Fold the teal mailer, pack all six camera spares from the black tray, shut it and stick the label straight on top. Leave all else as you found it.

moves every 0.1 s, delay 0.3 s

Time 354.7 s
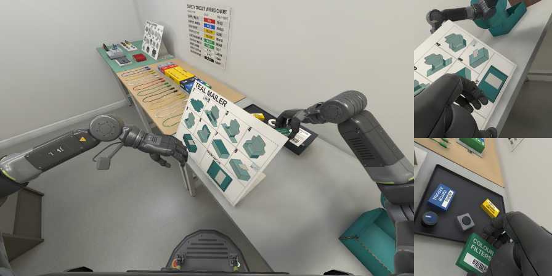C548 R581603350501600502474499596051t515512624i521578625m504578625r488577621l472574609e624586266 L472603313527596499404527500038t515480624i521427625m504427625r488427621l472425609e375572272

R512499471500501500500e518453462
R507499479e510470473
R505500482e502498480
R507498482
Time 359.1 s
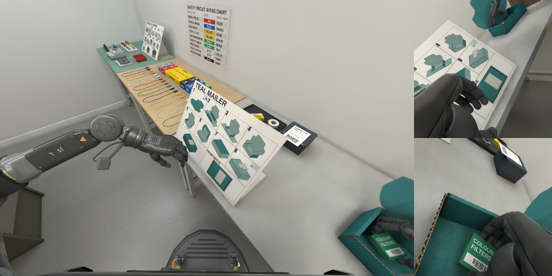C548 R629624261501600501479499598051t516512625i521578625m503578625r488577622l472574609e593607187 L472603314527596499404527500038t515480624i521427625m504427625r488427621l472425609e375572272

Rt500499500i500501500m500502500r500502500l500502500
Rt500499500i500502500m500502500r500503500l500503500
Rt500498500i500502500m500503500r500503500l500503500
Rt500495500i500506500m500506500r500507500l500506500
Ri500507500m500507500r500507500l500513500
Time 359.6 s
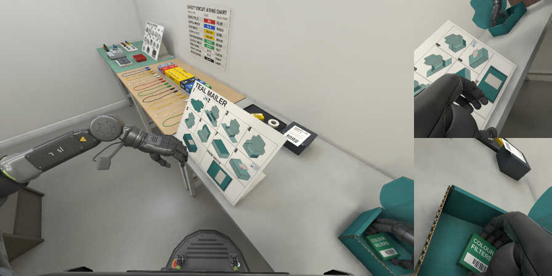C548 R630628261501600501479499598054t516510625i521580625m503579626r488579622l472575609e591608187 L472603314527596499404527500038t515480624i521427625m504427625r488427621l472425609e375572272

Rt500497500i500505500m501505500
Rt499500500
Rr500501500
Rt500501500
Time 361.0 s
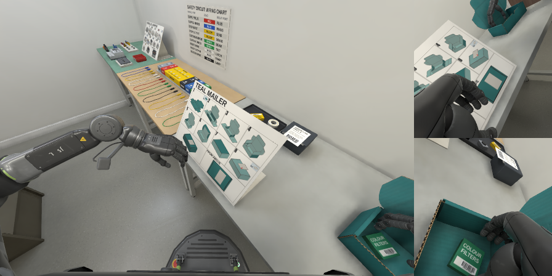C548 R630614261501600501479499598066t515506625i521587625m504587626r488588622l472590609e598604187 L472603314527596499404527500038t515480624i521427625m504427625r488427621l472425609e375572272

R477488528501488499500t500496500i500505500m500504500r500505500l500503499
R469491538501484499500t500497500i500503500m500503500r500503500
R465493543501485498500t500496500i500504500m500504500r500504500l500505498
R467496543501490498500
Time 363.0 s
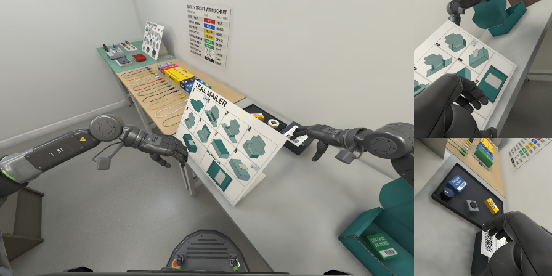C548 R592605337504598519454485587090t515494625i521600625m504599626r488600622l473596606e634577240 L472603313527596499404527500038t515480624i521427625m504427625r488427621l472425609e375572272

R469499538499500502500
R466501537495500504500
R465503536490500506500
R463505535486500508500
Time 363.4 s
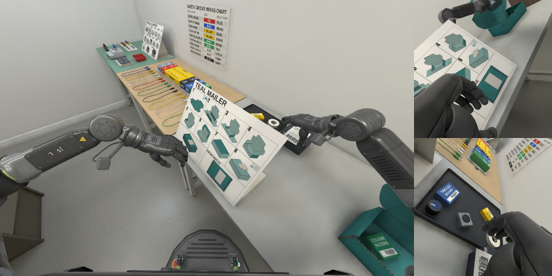C548 R582605352503598520454483587090t515494625i521600625m504599626r488600622l473596606e626587258 L472603313527596499404527500038t515480624i521427625m504427625r488427621l472425609e375572272

R463505533486500509500
R463507531488500508500
R462510528492500505500
R460514526496500502500
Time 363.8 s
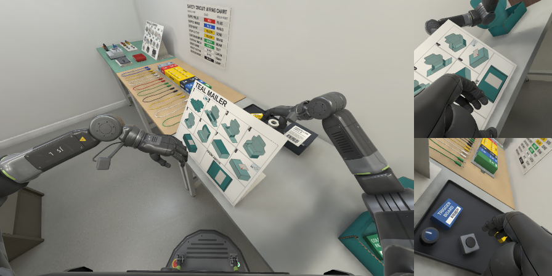C548 R567607365493600503455494589090t515494625i521600625m504599626r488600622l473596606e612591280 L472603313527596499404527500038t515480624i521427625m504427625r488427621l472425609e375572271

R460516521
R463517516
R475513509
hold
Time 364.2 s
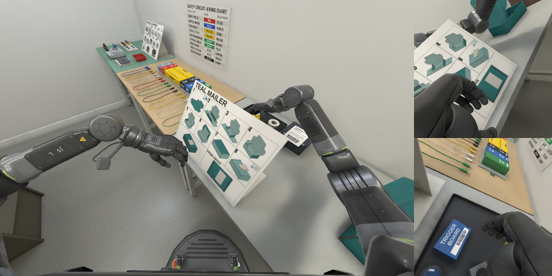C548 R554611375488599494455500589090t515494625i521600625m504599626r488600622l473596606e602591290 L472603313527596499404527500038t515480624i521427625m504427625r488427621l472425609e375572271

R499500499
hold
hold
hold
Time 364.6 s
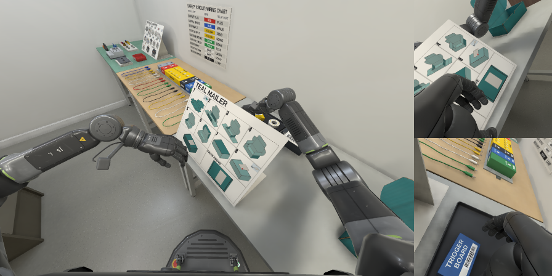C548 R545616378488599495455499589090t515494625i521600625m504599626r488600622l473596606e594593294 L472603313527596499404527500038t515480624i521427625m504427625r488427621l472425609e375572271

hold
R501499498
hold
hold
hold
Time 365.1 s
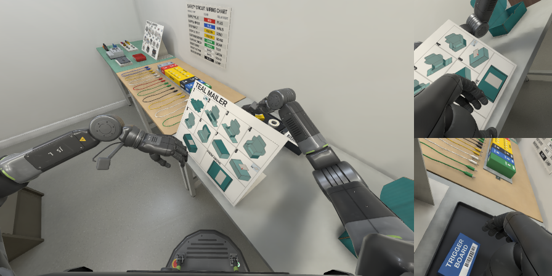C548 R545616378488599495455499589090t515494625i521600625m504599626r488600622l473596606e594593294 L472603313527596499404527500038t515480624i521427625m504427625r488427621l472425609e375572271

R495502496r500499500l500503499
R489506494t500505501i500497501m500499500
R486509493500501500500t500501500i500499500
R488509494t500504501i500498501
R492510496t500508501i500496501m500498500
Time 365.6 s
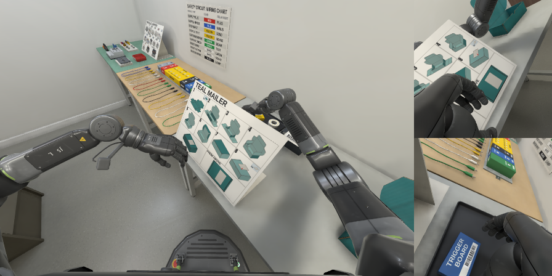C548 R544616377488599495455499589090t515494625i521600625m504599626r488600622l472597606e594594293 L472603313527596499404527500038t515480624i521427625m504427625r488427621l472425609e375572271

R497511498t500512502i500493501m500497500
R500512499t500511501m500497500
R501511499t500492498i500504498m500502499
R501510499t500488498m500503500
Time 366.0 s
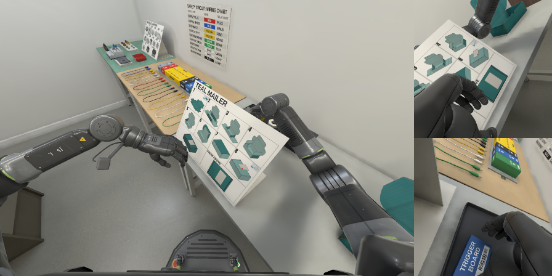C548 R540620375488599495456499590083t515499626i521597627m504598626r488599622l472599605e593596292 L472603313527596499404527500038t515480624i521427625m504427625r488427621l472425609e375572271

R501511499t500486497
R501510498t499490498i500502500
hold
Rt499501500
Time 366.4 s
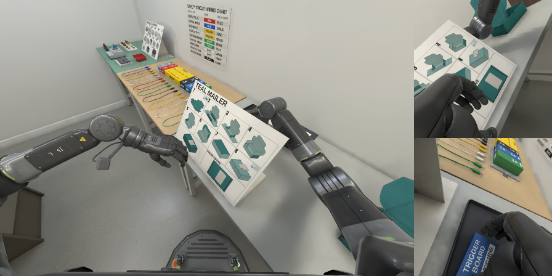C548 R540624376488599495456499590086t516497625i521597625m504598625r488599622l472599605e592598292 L472603313527596499404527500038t515480624i521427625m504427625r488427621l472425609e375572272

Rt500503501
Rt500504501
hold
Rt500504500i500497500m500498500r500498500l500499500
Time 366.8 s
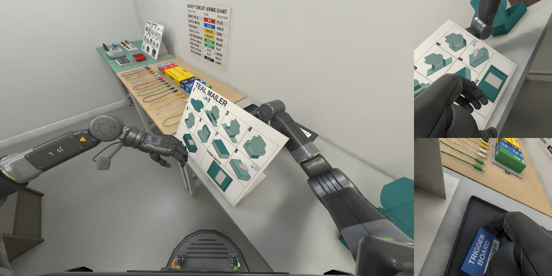C548 R540627375488599495456500590092t515491623i521598625m504599626r488599622l472599605e592598291 L472603313527596499404527500038t515480624i521427625m504427625r488427621l472425609e375572271

Rt500505500i500495500m500496500r500496500l500498501
Rt500505500i500495500m500496500r500496500l500499501
Rt500505500i500495500m500495500r500496500l500501500
Rt500505500i500495500m500495500r500496500l500497502
Rt499500500i500501500m500495500r500496500l500496502
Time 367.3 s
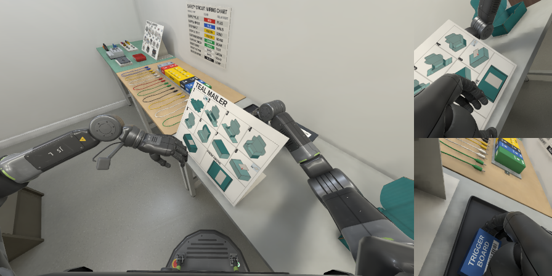C548 R540626375488599495456499590082t515499624i521594625m504596626r488596622l472598606e592598291 L472603313527596499404527500038t515480624i521427625m504427625r488427621l472425609e375572271

Rt500502500i500499500m500500499r500495500l500495502
Rt500508501i500496501r500495500l500495502
Rt501515501i500493501m500499500r500499500
Rt501518500i500492500m500496500r500499500
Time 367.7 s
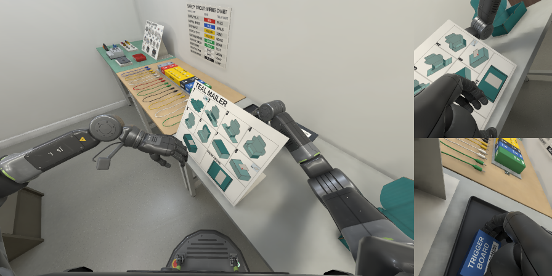C548 R540626375488599495456499590078t515499624i521593625m504592626r488592622l472594608e592598291 L472603313527596499404527500038t515480624i521427625m504427625r488427621l472425609e375572271

Rt500517500i500492500
Rt500515500i500491500
R501496500
R501491501r500497500
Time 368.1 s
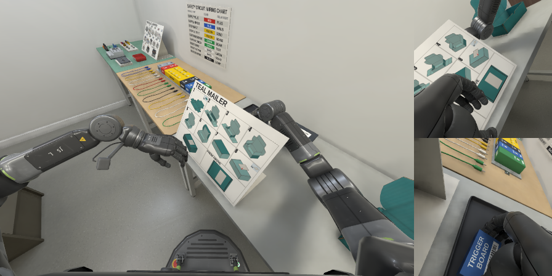C548 R540626375488599495456499590076t516502624i521592625m504592625r488592622l472589609e592598291 L472603313527596499404527500038t515480624i521427625m504427625r488427621l472425609e375572271

R503484502
R506479502
R516474501
R530468499
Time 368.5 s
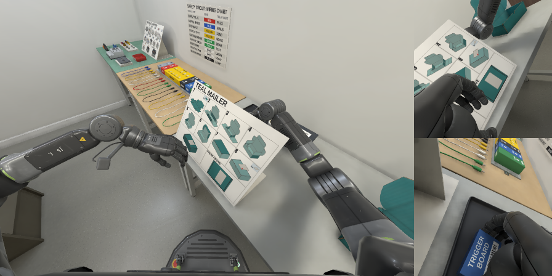C548 R540625376488599495456499590076t516502624i521592625m504592625r488592622l472589609e592598291 L472603313527596499404527500038t515480624i521427625m504427625r488427621l472425609e375572271

R540468493
R541472486501500500500
R539477478504500500500
R537481473508500500500
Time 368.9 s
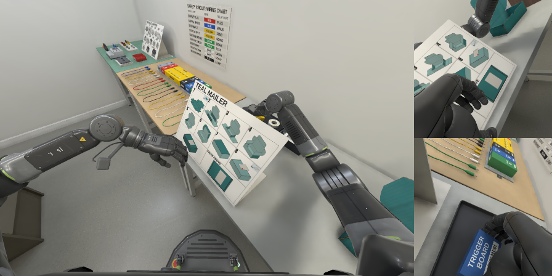C548 R548614376488599495456499590076t516502624i521592625m504592625r487592622l472589609e598592292 L472603313527596499404527500038t515480624i521427625m504427625r488427621l472425609e375572271

R537483468511499500500t499515500
R538485465514499500500
R537488463514500500500
R537491462513500500500
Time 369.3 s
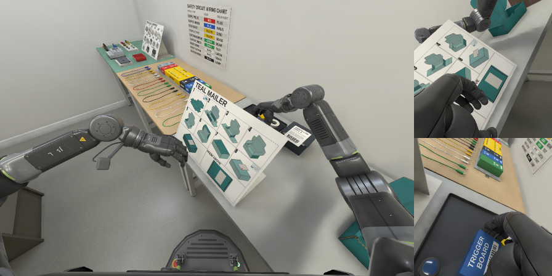C548 R563605368488599503456492590076t516502624i521592625m504592625r487591622l472589609e611592280 L472603313527596499404527500038t515480624i521427625m504427625r488427621l472425609e375572271

R535493462509500499500
R533496463505500499500
R531499463501500499500
R529502463498501499500
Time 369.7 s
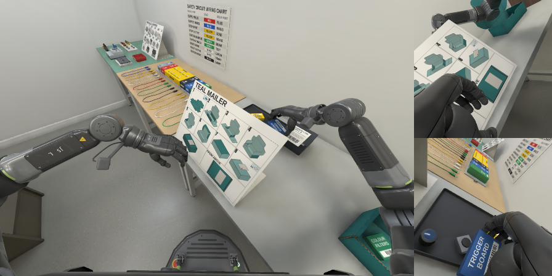C548 R578601355488597522456475586076t515502624i521592625m504592625r487592622l472589609e626589257 L472603313527596499404527500038t515480624i521427625m504427625r488427621l472425609e375572272

R526503462495502498500e510485458
R524504459494503496500e501501462
R522505457493504495500
R521506456493505495500
